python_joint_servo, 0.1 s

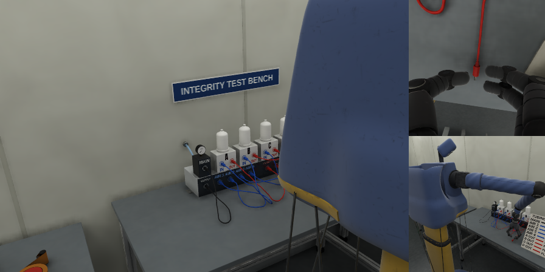R joints 77 74 -118 111 -59 -12 -147, 450 -544 43, -15 1 -99, 0 -100 -1, 24, tips 0 -24 158, 15 23 160, -15 23 160. Torso joints 935. Base. Camera -361 719 799, 79 -52 -32, -57 -82 -6
arm.servo_j([1.341, 1.293, -2.068, 1.930, -1.028, -0.215, -2.561])
arm.gripper.move(0.024)
arm.move_thumb(0.000, -0.024, 0.158)
arm.move_index(0.015, 0.023, 0.160)
arm.move_middle(-0.015, 0.023, 0.160)
torso.move(0.935)
base.move(0.000, 0.000, 0.000)

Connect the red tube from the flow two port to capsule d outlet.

arm.servo_j([1.296, 1.271, -2.073, 1.900, -0.975, -0.234, -2.565])
arm.gripper.move(0.025)
arm.move_thumb(0.000, -0.024, 0.159)
